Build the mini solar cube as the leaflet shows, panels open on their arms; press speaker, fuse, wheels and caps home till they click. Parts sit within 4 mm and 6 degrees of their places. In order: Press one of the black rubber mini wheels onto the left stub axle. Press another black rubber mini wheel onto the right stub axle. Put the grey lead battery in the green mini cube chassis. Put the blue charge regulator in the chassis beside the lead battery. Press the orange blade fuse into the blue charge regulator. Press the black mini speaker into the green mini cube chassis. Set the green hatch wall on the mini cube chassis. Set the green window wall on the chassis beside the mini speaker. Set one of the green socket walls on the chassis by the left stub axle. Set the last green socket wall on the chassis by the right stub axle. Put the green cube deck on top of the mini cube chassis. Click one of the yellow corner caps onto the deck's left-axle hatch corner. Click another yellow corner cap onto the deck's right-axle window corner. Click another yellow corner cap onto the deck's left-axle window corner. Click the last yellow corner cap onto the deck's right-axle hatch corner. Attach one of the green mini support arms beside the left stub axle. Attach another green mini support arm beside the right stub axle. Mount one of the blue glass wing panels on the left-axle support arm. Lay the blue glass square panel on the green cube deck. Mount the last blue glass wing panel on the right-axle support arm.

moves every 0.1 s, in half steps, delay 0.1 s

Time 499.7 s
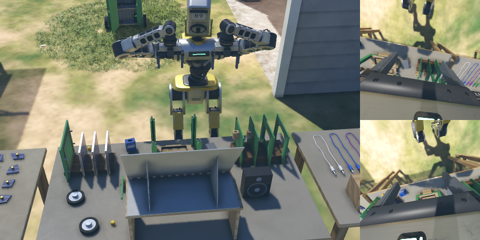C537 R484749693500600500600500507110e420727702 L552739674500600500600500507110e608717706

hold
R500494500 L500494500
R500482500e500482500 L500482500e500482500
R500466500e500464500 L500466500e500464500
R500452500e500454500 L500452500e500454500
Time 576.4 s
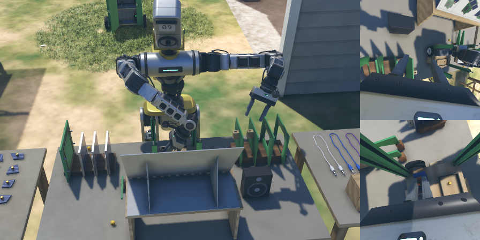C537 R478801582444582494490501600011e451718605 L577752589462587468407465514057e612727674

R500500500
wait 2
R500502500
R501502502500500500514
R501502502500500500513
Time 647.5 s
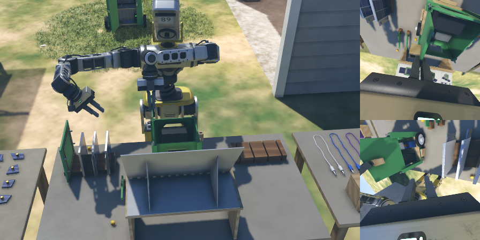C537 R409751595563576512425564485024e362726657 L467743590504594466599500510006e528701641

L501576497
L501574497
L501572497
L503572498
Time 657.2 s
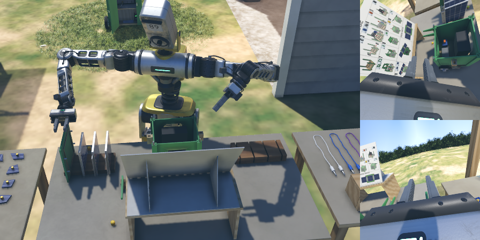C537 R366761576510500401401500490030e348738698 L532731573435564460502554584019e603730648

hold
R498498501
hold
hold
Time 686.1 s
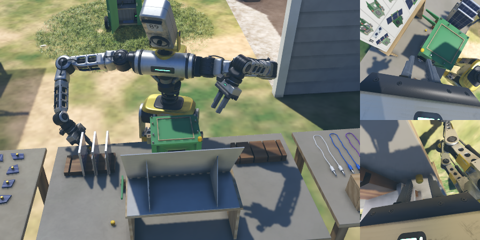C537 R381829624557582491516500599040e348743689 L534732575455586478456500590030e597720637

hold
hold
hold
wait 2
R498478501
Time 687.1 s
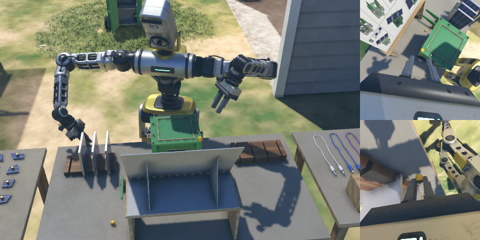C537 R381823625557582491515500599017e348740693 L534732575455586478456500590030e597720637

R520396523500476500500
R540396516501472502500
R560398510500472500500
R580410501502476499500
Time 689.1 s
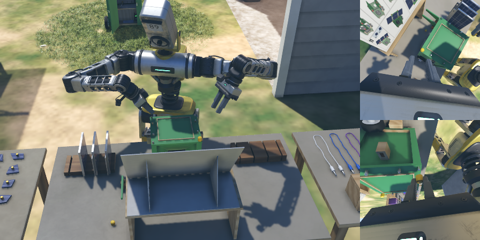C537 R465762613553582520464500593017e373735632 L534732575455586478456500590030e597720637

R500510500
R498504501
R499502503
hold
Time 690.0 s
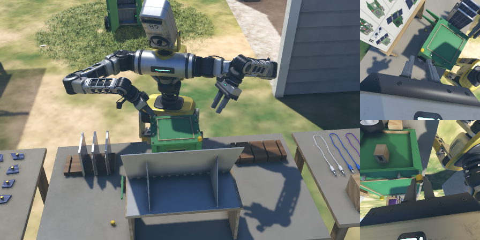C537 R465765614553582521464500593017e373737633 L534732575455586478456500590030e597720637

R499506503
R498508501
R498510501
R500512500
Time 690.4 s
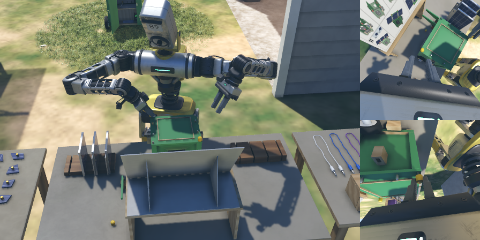C537 R464766614553582521464499593017e372738633 L534732575455586478456500590030e597720637

R498514501
R498512504
hold
hold
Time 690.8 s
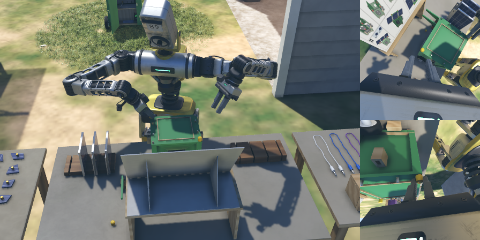C537 R465768614554582521464500593017e372739633 L534732575455586478456500590030e597720637

R497506502
R497512502
R497514502
R497514502
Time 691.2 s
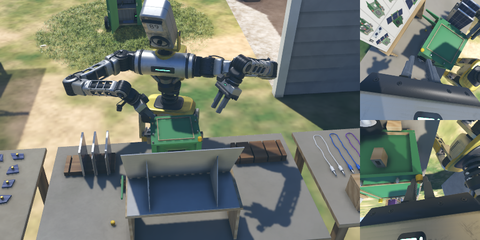C537 R465769614554581521464500593017e372739634 L534732575455586478456500590030e597720637

R495514503
hold
R495514503502500503500
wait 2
R495506503
R496500505
hold
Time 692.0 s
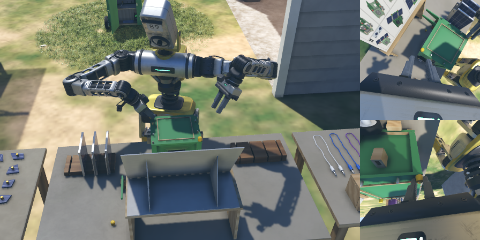C537 R465769614554581521464500593017e372740634 L534732575455586478456500590030e597720637

R496498505
hold
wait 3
R496500505501500502514
R496500505501500502513
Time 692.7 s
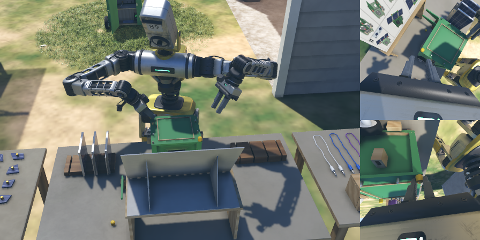C537 R465769614554582521464500593017e372739633 L534732575455586478456500590030e597720637

hold
hold
R500496500
R500482500
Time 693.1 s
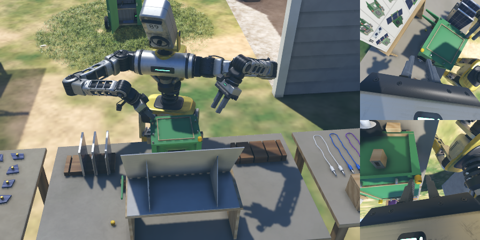C537 R464769615553582521464499593030e372739634 L534732575455586478456500590030e597720637

R500468500
R500460500
R500458500502500499510e502476499
R498464501
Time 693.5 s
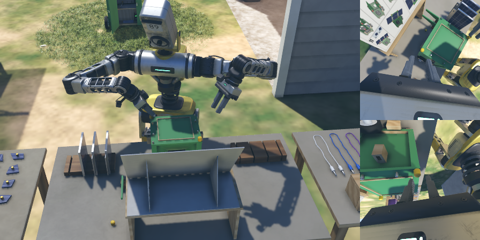C537 R464763615553582521464499593030e372737633 L534732575455586478456500590030e597720637

R498474501
R500486500
hold
hold
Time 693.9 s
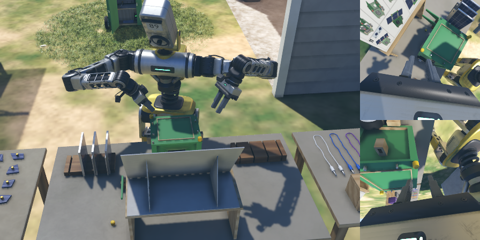C537 R464757615554582522464499593040e373733633 L534732575455586478456500590030e597720638

R500500500
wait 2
B501500505
B506500518
L503500501 B512500536
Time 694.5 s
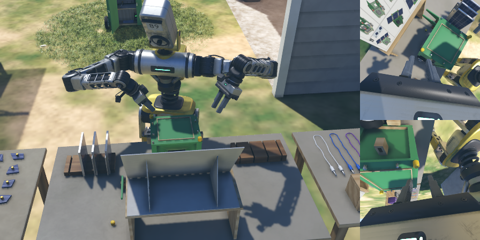C537 R465757614553582522463499593040e373733632 L535732576455586477455500589030e597720638

B517501551
R503502498 L503502498 B520501560
L503500501500498500500 B521501560
B518501553
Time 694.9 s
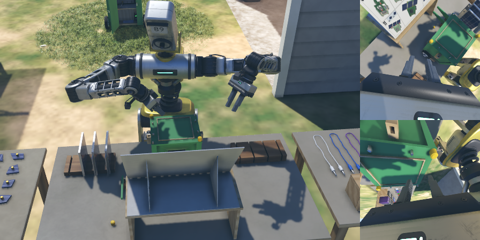C537 R477757605549582530449499586040e382733611 L552732578459586471442500581030e603720648

B513501539
R498498501 L498500501 B507500521
hold
L494500499500502500500
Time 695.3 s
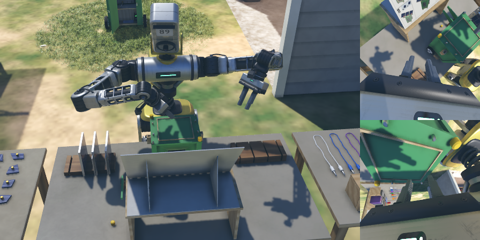C537 R485757600546582535441499580040e392733594 L563732581462586466433500575030e607720658

hold
R500500500
hold
hold
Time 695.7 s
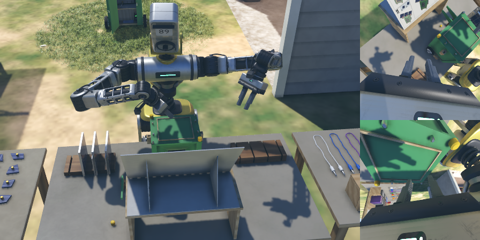C537 R485757601546582535441499581040e391733594 L562732581462586467434500575030e607720658

R496500498
R480500485499504503500
R459502468497510507500
R443506452495518511500
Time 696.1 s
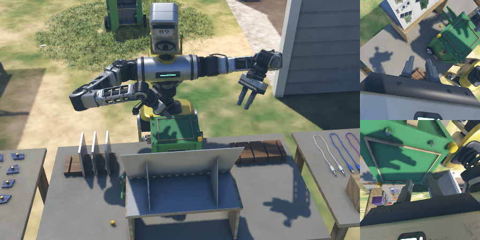C537 R483757599546582534442498581040e390733595 L562732581462586467434500575030e607720658

R432514440496526515500
R425524430495532518500
R423536422494536519500e460494530
R429552418492536517500
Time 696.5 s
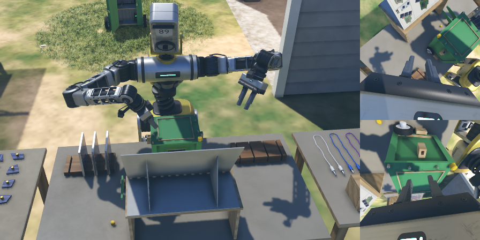C537 R467761585542588521461496592040e382733600 L562732581462586467434500575030e607720658

R441568417491534516500
R462590427492528513500
R484608434494520509500
R505618443496514505500
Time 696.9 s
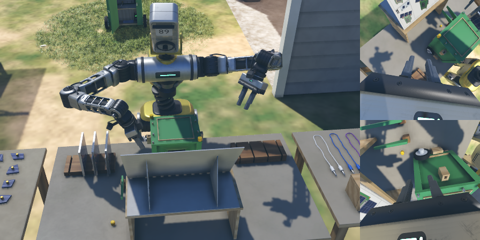C537 R456777568536593507484498599040e377736604 L562732581462586467434500575030e607720658

R521622449497508502500e531540479
R528622456497504502500
R530618463
R530604472
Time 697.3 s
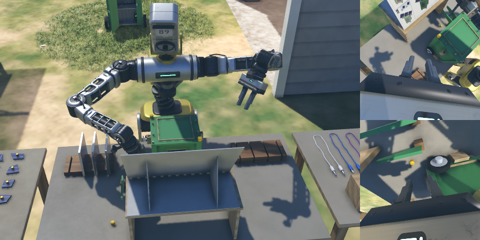C537 R459803557534594504489499599040e383745600 L562732581462586467434500575030e607720658

R524584479
R519558485
R513534491
R507516495
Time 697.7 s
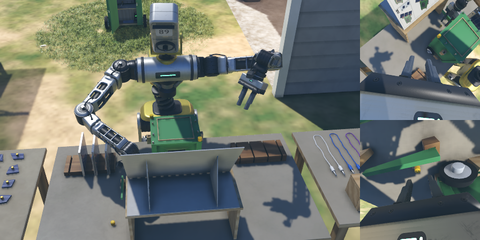C537 R463819553534594504489500599040e391754597 L562732581462586467434500575030e607720657

R503508498
hold
R502500499
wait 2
R499522498
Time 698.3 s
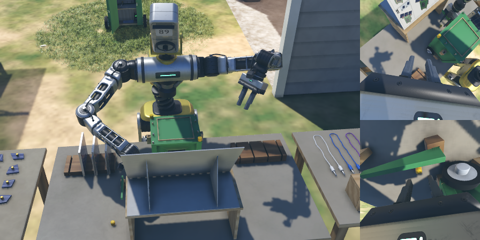C537 R464821552534594504489500599040e392755597 L562732581462586467434500575030e607720657

R496544498499502498500
R497546499
R499532498
R500516500
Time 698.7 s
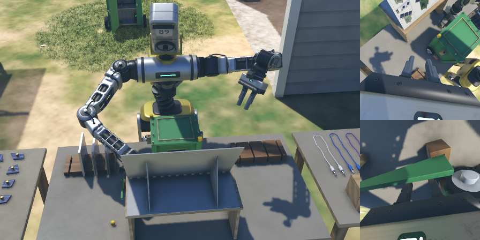C537 R464828552535594503490500600040e393758597 L562732581462586467434500575030e607720657

R500506500
hold
R500500500500500500467
hold
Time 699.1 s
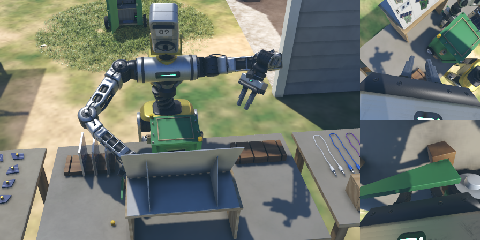C537 R464830552534594503490500600040e394760597 L562732581462586467434500575030e607720657

hold
hold
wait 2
R500476500e495482496
R498450501e488470496
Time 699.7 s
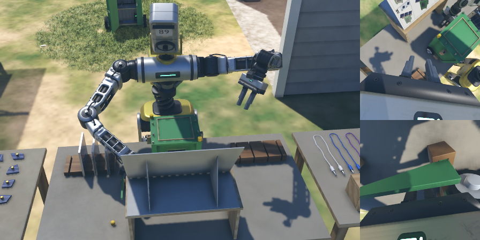C537 R464830552534594503490500600017e394760597 L562732581462586467434500575030e607720657

R492424506e475464502
R483408511e469458504
R479392512e467448505
R477384513
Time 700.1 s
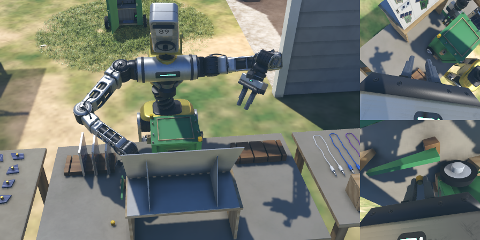C537 R462815553534594502490501600017e389752598 L562732581462586467434500575030e607720658

R477378516
R477376520
R485376527
R495378535e486448507 Le500500500
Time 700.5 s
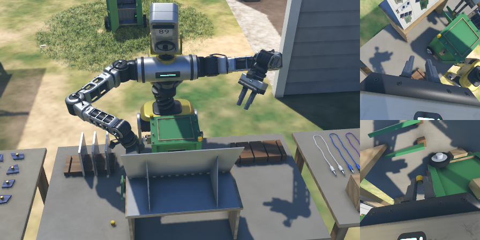C537 R457792556535594502490501600017e382741600 L562732581462586467434500575030e607720658

R513388547e498450501
R533400560e508454497
R557428573
R572454581
